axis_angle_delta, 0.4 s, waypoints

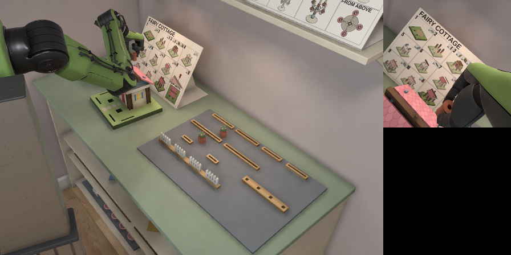R 557 -490 1076, -1 -3 -100, 45 -89 3, 7, tips 15 30 124, 16 59 126, 6 44 66, -10 42 58. Base. Camera -836 -197 1859, 71 -28 -64, -36 -93 1

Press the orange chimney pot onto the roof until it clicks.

position: -0.2 -0.1 0.1; rotation: -0.66 -0.61 -0.44 0.2; gripper: 0.0; thumb: 0.1 0.7 -0.2; index: 0.1 -0.6 -0.2; middle: 0.0 0.0 0.1; ring: 0.0 0.0 0.1
base: 0.8 0.0 2.5
